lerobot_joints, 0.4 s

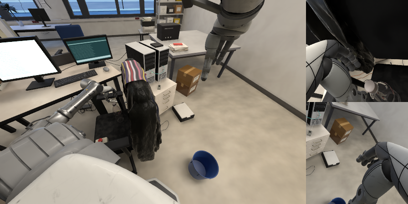R joints 116 38 -65 101 -95 99 -93, 483 63 1236, 0 0 -100, 100 0 0, 104, tips 9 -10 133, 25 112 135, 7 113 135, -11 113 131. L joints -11 56 16 97 61 -59 -6, 472 673 791, 1 0 -100, -100 -1 -1, 55, tips 13 -15 134, 25 -87 135, 6 -86 135, -11 -88 131. Torso joints 697. Camera 122 46 1397, 59 37 -72, 53 -85 0
{"right_j1.pos": 116.0, "right_j2.pos": 38.1, "right_j3.pos": -65.0, "right_j4.pos": 100.7, "right_j5.pos": -94.7, "right_j6.pos": 98.7, "right_j7.pos": -92.9, "right_grip.pos": 100, "right_thumb_x.pos": 8.8, "right_thumb_y.pos": -9.9, "right_thumb_z.pos": 133.1, "right_index_x.pos": 24.9, "right_index_y.pos": 112.2, "right_index_z.pos": 134.9, "right_middle_x.pos": 6.5, "right_middle_y.pos": 112.7, "right_middle_z.pos": 135.4, "right_ring_x.pos": -11.4, "right_ring_y.pos": 113.1, "right_ring_z.pos": 131.4, "left_j1.pos": -11.0, "left_j2.pos": 56.3, "left_j3.pos": 15.7, "left_j4.pos": 97.3, "left_j5.pos": 61.4, "left_j6.pos": -59.2, "left_j7.pos": -6.2, "left_grip.pos": 53, "left_thumb_x.pos": 12.8, "left_thumb_y.pos": -14.9, "left_thumb_z.pos": 133.6, "left_index_x.pos": 24.7, "left_index_y.pos": -86.7, "left_index_z.pos": 135.3, "left_middle_x.pos": 6.3, "left_middle_y.pos": -86.4, "left_middle_z.pos": 134.8, "left_ring_x.pos": -11.1, "left_ring_y.pos": -87.8, "left_ring_z.pos": 131.2, "t1.pos": 697.3}

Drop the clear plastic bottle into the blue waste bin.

{"right_j1.pos": 116.0, "right_j2.pos": 38.1, "right_j3.pos": -65.0, "right_j4.pos": 100.7, "right_j5.pos": -94.7, "right_j6.pos": 98.7, "right_j7.pos": -92.9, "right_grip.pos": 100, "right_thumb_x.pos": 8.8, "right_thumb_y.pos": -9.9, "right_thumb_z.pos": 133.1, "right_index_x.pos": 24.9, "right_index_y.pos": 112.2, "right_index_z.pos": 134.9, "right_middle_x.pos": 6.5, "right_middle_y.pos": 112.7, "right_middle_z.pos": 135.4, "right_ring_x.pos": -11.4, "right_ring_y.pos": 113.0, "right_ring_z.pos": 131.4, "left_j1.pos": -10.1, "left_j2.pos": 53.9, "left_j3.pos": 13.1, "left_j4.pos": 93.6, "left_j5.pos": 60.1, "left_j6.pos": -56.0, "left_j7.pos": -8.8, "left_grip.pos": 51, "left_thumb_x.pos": 12.8, "left_thumb_y.pos": -16.9, "left_thumb_z.pos": 133.6, "left_index_x.pos": 24.7, "left_index_y.pos": -84.7, "left_index_z.pos": 135.3, "left_middle_x.pos": 6.3, "left_middle_y.pos": -85.8, "left_middle_z.pos": 135.0, "left_ring_x.pos": -11.1, "left_ring_y.pos": -85.9, "left_ring_z.pos": 131.2, "t1.pos": 697.3}
